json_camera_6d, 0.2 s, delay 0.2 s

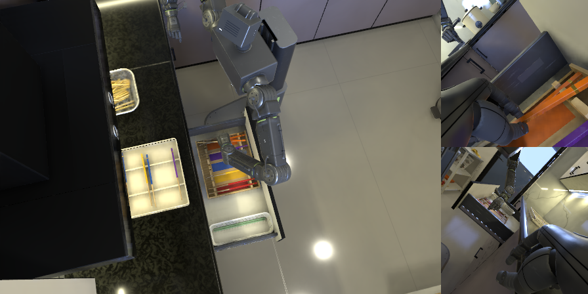R -215 -558 1920, 8 63 78, 18 76 -63, 1, tips 19 27 105, 18 52 106, 4 29 64, -7 28 54, -17 30 50. L 27 -29 1908, -3 16 99, 23 96 -15, 0, tips 15 -32 104, 18 -47 106, 5 -29 64, -8 -28 55, -17 -30 49. Base. Camera 1847, -1 -33 -94
{"right": {"position": [-0.215, -0.558, 1.920], "rotation": [0.981, -0.185, 0.054, 0.177, 0.757, -0.629], "gripper": 0.001, "thumb": [0.019, 0.027, 0.105], "index": [0.018, 0.052, 0.106], "middle": [0.004, 0.029, 0.064], "ring": [-0.007, 0.028, 0.054], "little": [-0.017, 0.030, 0.050]}, "left": {"position": [0.027, -0.029, 1.908], "rotation": [0.973, -0.224, 0.064, 0.231, 0.962, -0.147], "gripper": 0.000, "thumb": [0.015, -0.032, 0.104], "index": [0.018, -0.047, 0.106], "middle": [0.005, -0.029, 0.064], "ring": [-0.008, -0.028, 0.055], "little": [-0.017, -0.030, 0.049]}, "base": [0.000, 0.000, 0.000]}

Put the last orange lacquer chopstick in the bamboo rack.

{"right": {"position": [-0.215, -0.558, 1.920], "rotation": [0.981, -0.185, 0.054, 0.177, 0.757, -0.629], "gripper": 0.001, "thumb": [0.019, 0.027, 0.105], "index": [0.018, 0.052, 0.106], "middle": [0.004, 0.029, 0.064], "ring": [-0.007, 0.028, 0.055], "little": [-0.016, 0.029, 0.050]}, "left": {"position": [0.030, -0.028, 1.910], "rotation": [0.945, -0.311, 0.103, 0.326, 0.927, -0.185], "gripper": 0.000, "thumb": [0.017, -0.038, 0.102], "index": [0.017, -0.041, 0.103], "middle": [0.005, -0.029, 0.064], "ring": [-0.008, -0.028, 0.055], "little": [-0.017, -0.030, 0.049]}, "base": [0.000, 0.000, 0.000]}
